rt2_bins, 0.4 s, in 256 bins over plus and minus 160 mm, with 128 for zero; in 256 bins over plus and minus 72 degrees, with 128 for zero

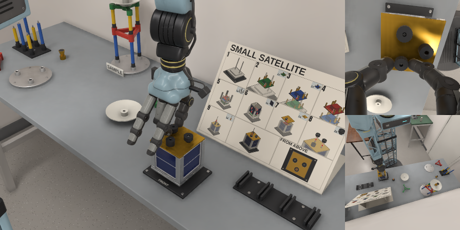R 409 -292 154, 0 0 -100, -97 24 0, 23, tips 0 -27 176, 30 121 160, 0 19 178, -30 125 157. Base. Camera -328 -623 774, 74 33 -59, 41 -91 0

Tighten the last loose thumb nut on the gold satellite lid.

0 129 129 128 128 128 48 250 128 146 121 128 120 135 128 104 115 128 122 133 128 128 128
